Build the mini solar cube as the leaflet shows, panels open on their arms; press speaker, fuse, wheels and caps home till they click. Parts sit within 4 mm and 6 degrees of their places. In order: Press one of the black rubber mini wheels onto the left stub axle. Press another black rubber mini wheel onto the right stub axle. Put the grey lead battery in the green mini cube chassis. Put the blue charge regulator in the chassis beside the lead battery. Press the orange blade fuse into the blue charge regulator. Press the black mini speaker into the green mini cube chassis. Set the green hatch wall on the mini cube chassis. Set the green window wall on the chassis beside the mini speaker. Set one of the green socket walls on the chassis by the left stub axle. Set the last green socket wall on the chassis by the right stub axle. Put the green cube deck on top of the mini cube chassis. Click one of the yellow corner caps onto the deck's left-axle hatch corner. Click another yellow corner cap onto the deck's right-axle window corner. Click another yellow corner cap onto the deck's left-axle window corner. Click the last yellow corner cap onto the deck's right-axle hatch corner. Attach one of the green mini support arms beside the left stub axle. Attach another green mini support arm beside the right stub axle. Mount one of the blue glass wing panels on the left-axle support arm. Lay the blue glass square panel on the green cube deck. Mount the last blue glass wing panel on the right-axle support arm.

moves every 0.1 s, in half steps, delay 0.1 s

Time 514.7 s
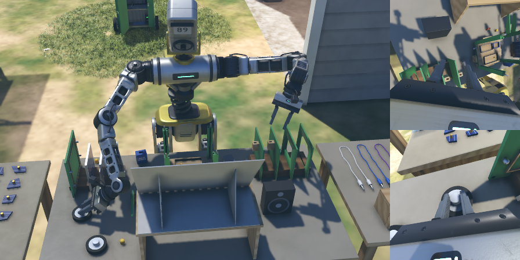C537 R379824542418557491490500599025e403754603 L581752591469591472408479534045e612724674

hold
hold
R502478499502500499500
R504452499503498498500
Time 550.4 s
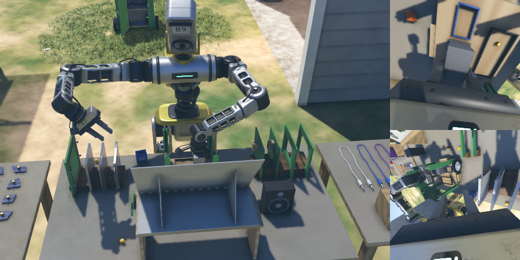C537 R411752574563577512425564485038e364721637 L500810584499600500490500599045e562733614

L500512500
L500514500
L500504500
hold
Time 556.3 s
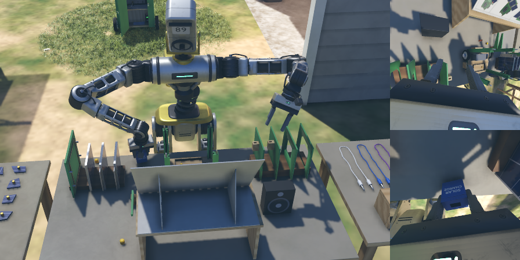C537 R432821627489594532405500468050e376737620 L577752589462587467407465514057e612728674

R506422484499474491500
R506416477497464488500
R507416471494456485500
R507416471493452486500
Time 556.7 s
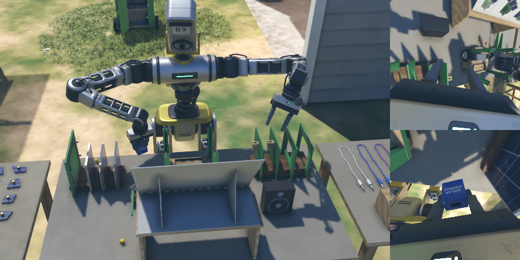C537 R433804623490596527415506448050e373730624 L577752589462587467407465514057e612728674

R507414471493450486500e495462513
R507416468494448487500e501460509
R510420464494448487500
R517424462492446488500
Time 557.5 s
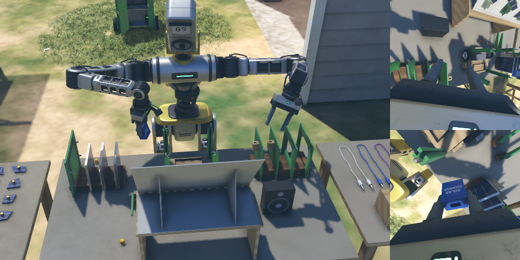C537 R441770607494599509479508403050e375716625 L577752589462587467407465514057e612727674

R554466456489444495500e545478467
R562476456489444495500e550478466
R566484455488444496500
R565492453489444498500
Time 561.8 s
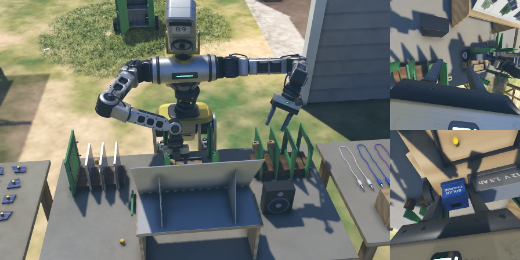C537 R478810581505594466599499511062e408733602 L577752589462587467407465514057e612728674

R497432502501504497500
R487424506502514492500
R472422512503526486500
R461422517504536481500
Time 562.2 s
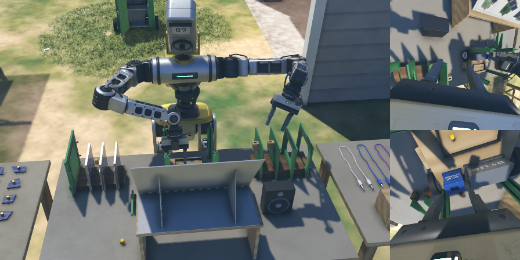C537 R477796581506594466600496506062e404725604 L577752589462587467407465514057e612728673

R455422519506542477500
R452426518508546473500
R450432512508546473500
R450436508509548474500
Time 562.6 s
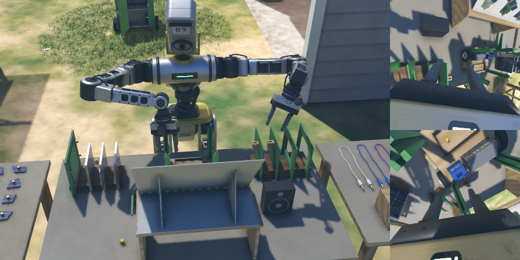C537 R468779585512594467595479476062e390720612 L577752589462587467407465514057e612728673

R451440502512548475500e443488548
R451442495512548475500
R449444489514548474500
R447450486514548474500
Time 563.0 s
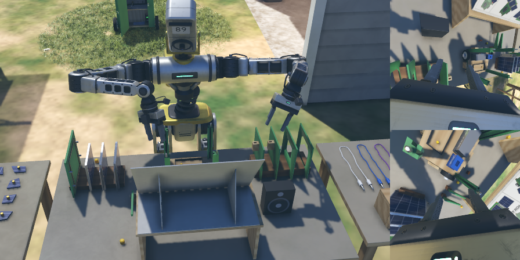C537 R457766586519593469574466442062e377718622 L577752589462587467407465514057e612727674

R447454483514548474500
R449456479516548474500
R450458476516548474500
R453458477517548476500
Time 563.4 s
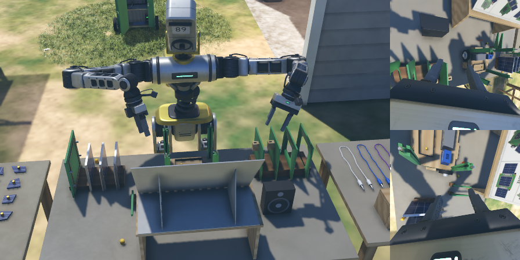C537 R445755582527592471540462417062e368720632 L577752589462587467407465514057e612727674

R452458479519548475500
R452458482521548474500
R452458487522548475500
R454458493521546478500e490494521
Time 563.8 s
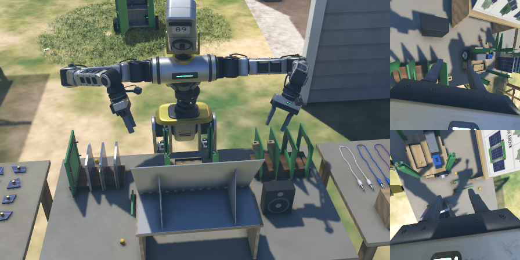C537 R435746578535590473500471404062e365722637 L577752589462587467407465514057e612727674

R456458496521544478500
R462460502520540479500
R467466505518534483500
R476474507514526488500
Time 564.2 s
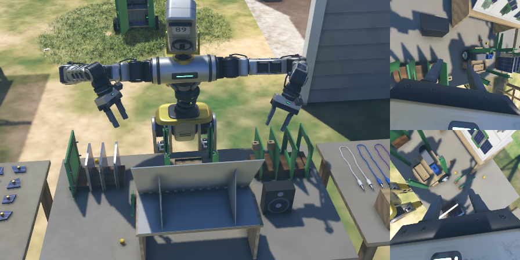C537 R425737577541588475465490407062e363721641 L577752589462587467407465514057e612728674

R485482506509518492500
R491490504505510494500
hold
hold
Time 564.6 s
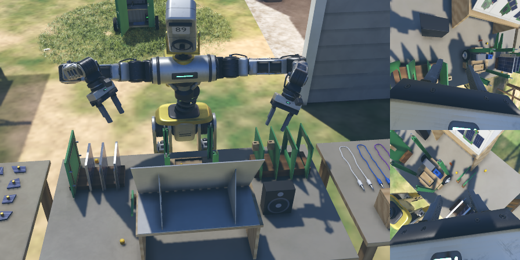C537 R421733578544586476451500413062e362721643 L577752589462587467407465514057e612728674

hold
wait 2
R502500499
hold
hold
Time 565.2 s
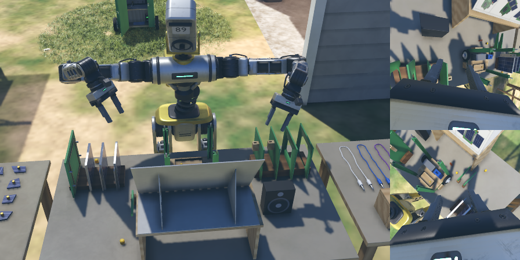C537 R421732578544586476451500413062e362721643 L577752589462587467407465514057e612728674

hold
R512524492500494500472
R524550481500488500500
R536576475503484501500
R547590473502480499500
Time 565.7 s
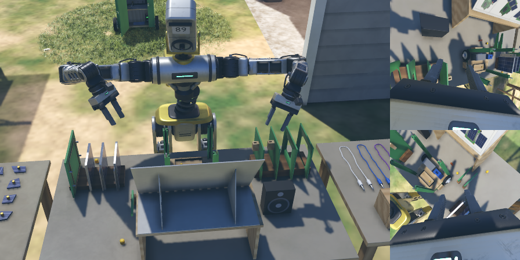C537 R424738576545586477455500411034e362722641 L577752589462587467407465514057e612728674

R554600473499478498500e515514468
R555606470499476498500e520514462
R553608471499476498500e524520457
R552610474501476497500e527528455
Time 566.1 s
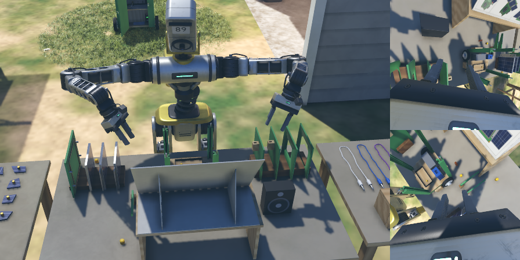C537 R435759570548586486470501404034e366725634 L577752589462587467407465514057e612728674

R552610474499476496500e534532450
R555608470499476496500e542534447
R554608466499476496500
R555610463498476497500
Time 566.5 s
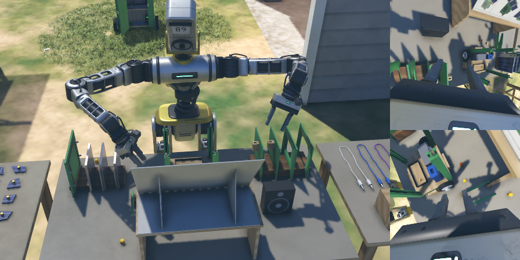C537 R446783564552585495488502401034e373732623 L577752589462587467407465514057e612728674

R553608461497476495500
R553604461498478494500
R557596463498482494500
R561586468498486497500
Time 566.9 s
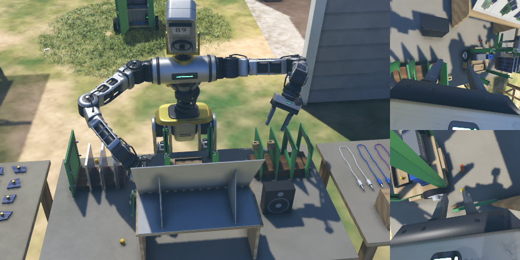C537 R458806556555583505507501400034e388744611 L577752589462587467407465514057e612728673

R563562479
R560540488499498498500
R546524493
R532516493
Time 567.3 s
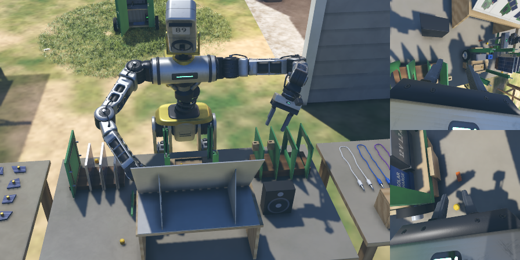C537 R472821551557582508514501401034e404754605 L577752589462587467407465514057e612728673

R517508493
R508504497
hold
hold
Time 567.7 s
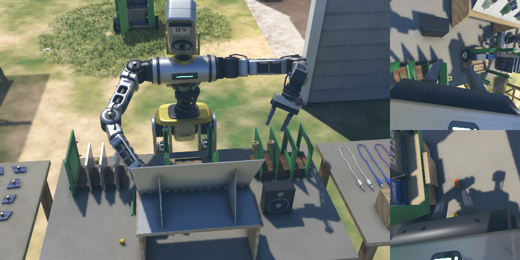C537 R476823550557582508514500401034e409756604 L577752589462587467407465514057e612728673

hold
hold
R511504498498494501500
R522510497498490501500
R532516497500492500500
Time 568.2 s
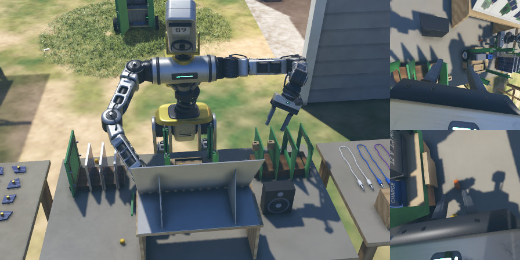C537 R478824550556582509516500401034e410756604 L577752589462587467407465514057e612728673

R532518497
R527514496
R521510495
hold
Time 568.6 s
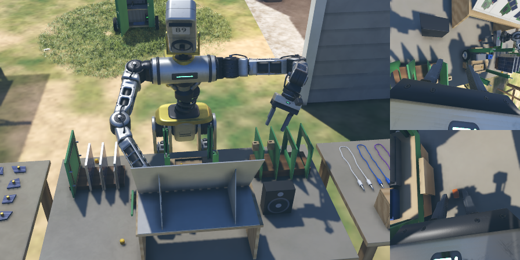C537 R484827549556582511519500402034e418758603 L577752589462587467407465514057e612728673

R504502499
hold
R500500500500500500466
hold
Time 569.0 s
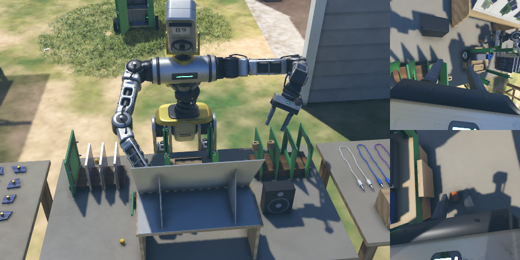C537 R485827549556582510518500402029e420759603 L577752589462587467407465514057e612728673

hold
hold
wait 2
R478490503
R456478506
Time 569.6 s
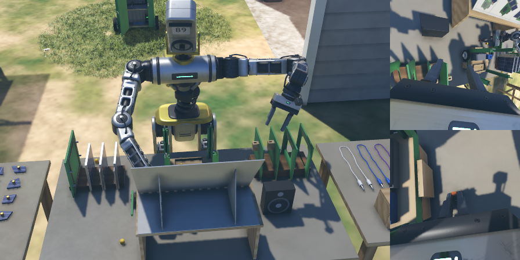C537 R485827549556582511519500402011e420759603 L577752589462587467407465514057e612728673

R435466508
R427460511e427466511
R432462510501502502500
R444466509505506504500
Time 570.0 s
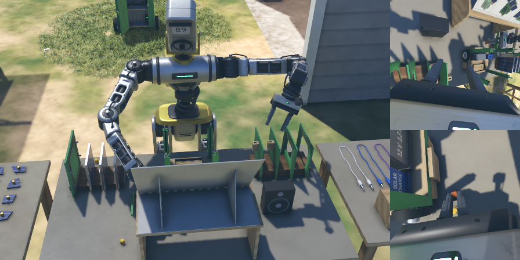C537 R470820551556582510518499402011e406754605 L577752589462587467407465514057e612728673

R457466508511516509500
R469460504516528516500
R481458504520538523500
R489458502524546525500
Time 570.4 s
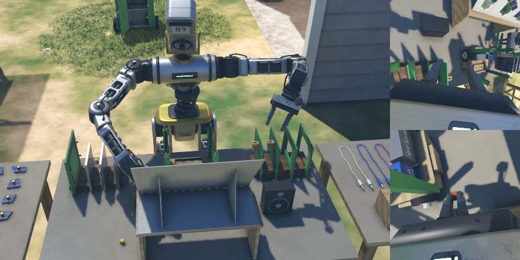C537 R462812553550586509502509400011e397747607 L577752589462587467407465514057e612727674

R496458501522550526500
R497458502521552527500
R495456503518552526500
R493458505517552525500
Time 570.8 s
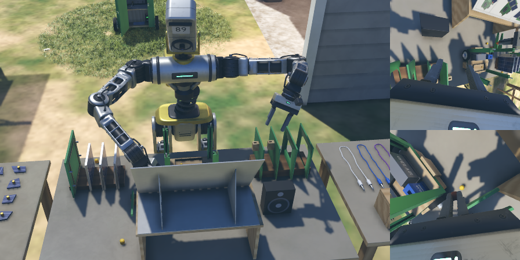C537 R460802553535593507462521410011e398737605 L577752589462587467407465514057e612727674

R495458503514554524500
R495458503512556525500
R495456503510556525500
R495454503507556524500e525454498
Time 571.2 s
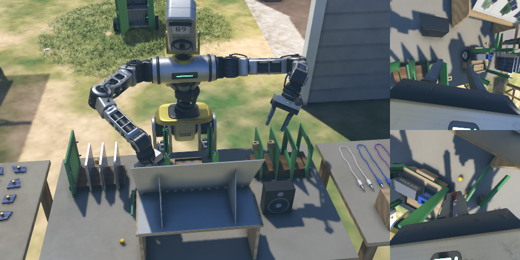C537 R459793554520598505426519435011e401727605 L577752589462587467407465514057e612727674

R494454502506556523500e527450501
R496456501503556522500
R496458501501556523500
R497458502499556523500
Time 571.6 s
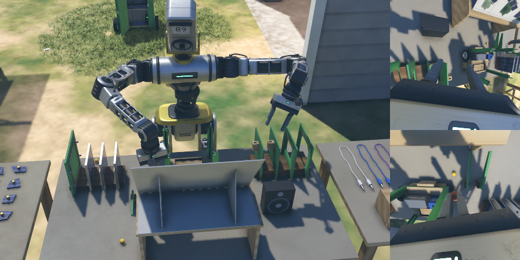C537 R458783554505600503404505472011e407717605 L577752589462587467407465514057e612728674

R501456502496558522500
R507456500493558522500
R518458498491556523500
R529458497489554522500
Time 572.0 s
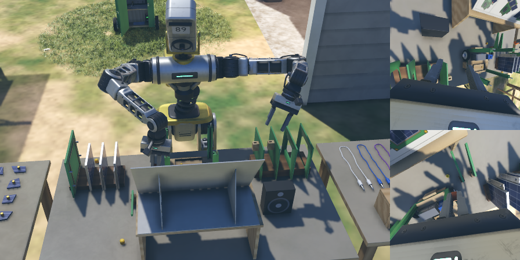C537 R459774554489599501402489515011e414709605 L577752589462587467407465514057e612727674

R538458496487554521500
R549458493486554519500
R564460490484550518500
R571466490482548520500
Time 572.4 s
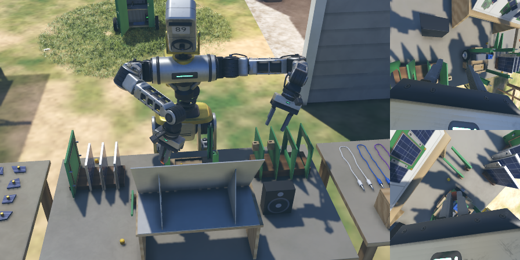C537 R468765553474596499418478554011e430705606 L577752589462587467407465514057e612727674

R570484503479548519500
R560504520478548517500
R538528537478546517500
R517550554477544516500e506500501
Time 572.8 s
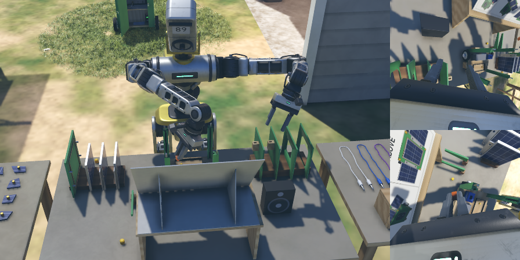C537 R482763555460591496446480582011e452709608 L577752589462587467407465514057e612727674

R500568568476540514500
R490578574479536512500
R482582573481532511500
R476582565482528510500e492512491
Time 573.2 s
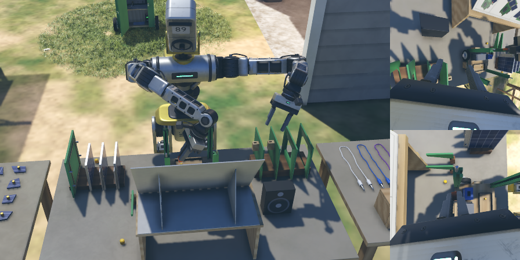C537 R482778570449586494473490596011e452708609 L577752589462587467407465514057e612727674

R480574552486522507500e491526487
R488566542489516505500e497530488
R494552526495510503500e504526492
R498538511498504501500
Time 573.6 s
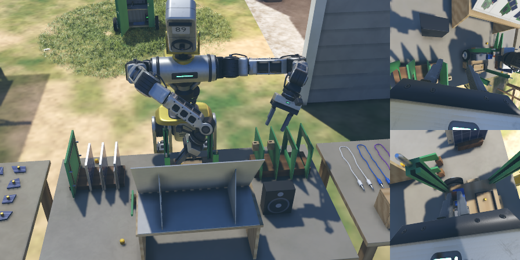C537 R478794581443582494488499599011e450712606 L577752589462587467407465514057e612728674

R501524504
R499512503
R498504501
hold
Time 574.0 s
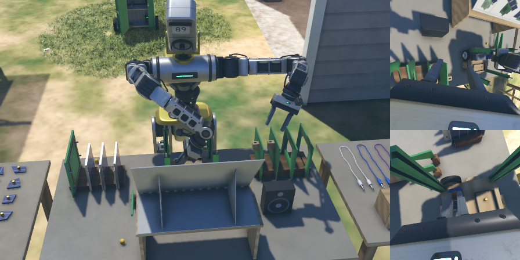C537 R478798582443582494489500599011e451715606 L577752589462587467407465514057e612727674

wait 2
R500502500499502498500
R501504502
R501506502499502498500
R500508500
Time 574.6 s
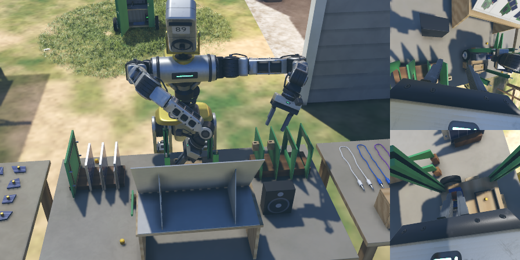C537 R478798582444582494490500599011e451715606 L577752589462587467407465514057e612727674

R500510500
R500512500
R501512502
R500512500e494514495
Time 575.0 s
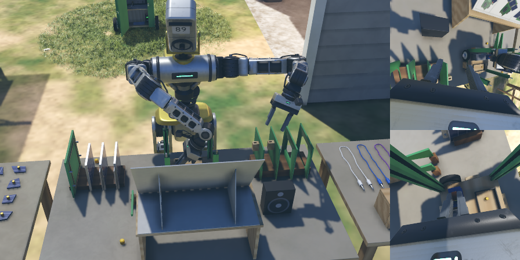C537 R478800582444583494490501600011e451717605 L577752589462587467407465514057e612727674

R500512500
hold
hold
hold
